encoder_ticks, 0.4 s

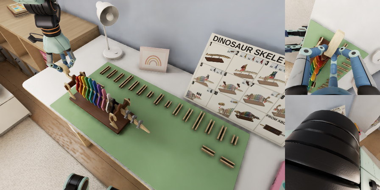R joints -22 30 92 0 49 40, 468 210 155, -5 6 -100, 95 -32 -6, 12, tips 0 -22 146, 6 8 143, -6 8 143. Torso joints 168. Base. Camera 69 -253 600, 60 18 -78, 29 -96 0
1803,2391,3091,2048,2609,2502,12,0,-22,146,6,8,143,-6,8,143,168,0,0,2048

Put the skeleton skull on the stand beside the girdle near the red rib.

1804,2401,3092,2047,2598,2502,0,0,-6,139,-3,-1,136,5,-3,135,168,0,0,2048
